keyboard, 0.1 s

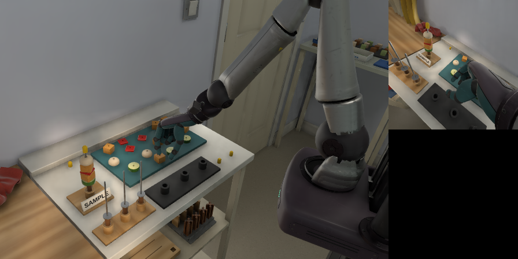R -31 587 761, -15 94 -32, -90 0 43, 13, tips 15 27 124, 15 66 125, 6 44 74, -10 40 66, -21 39 60. Camera 710, 5 55 83, 100 -9 0

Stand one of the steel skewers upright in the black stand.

> a6 f9 s12 k1 x1
